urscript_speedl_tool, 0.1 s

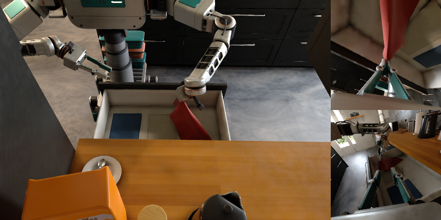R -274 756 848, 90 36 -25, -27 2 -96, 36. L 84 906 822, -14 85 51, -92 8 -39, 2. Camera 1791, 0 77 63, 100 0 0

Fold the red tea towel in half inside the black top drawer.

speedl(in_tool([0.000, 0.000, 0.000, 0.00, 0.00, 0.00]), a=5) # right
rq_move(191) # right
speedl(in_tool([0.000, 0.000, 0.000, 0.00, 0.00, 0.00]), a=5) # left
rq_move(248) # left
